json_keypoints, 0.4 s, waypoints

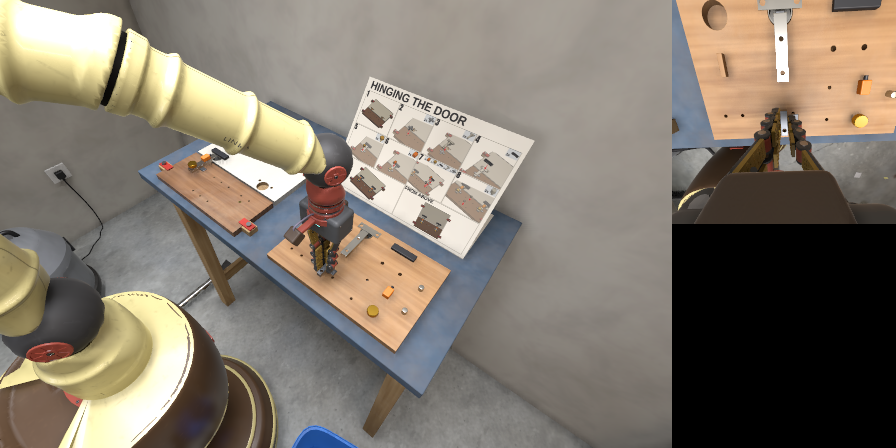R 437 -226 45, 0 0 -100, 0 -100 0, 10. Base. Camera 127 -486 642, 52 40 -76, 63 -78 2
{"arm": {"points": [437.1, -225.7, 165.2, 437.2, -210.7, 45.2, 437.3, -240.6, 45.2]}, "base": [0.0, 0.0, 0.000]}

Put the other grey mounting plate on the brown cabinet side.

{"arm": {"points": [439.0, -218.4, 174.4, 439.0, -208.4, 54.4, 439.1, -228.4, 54.4]}}
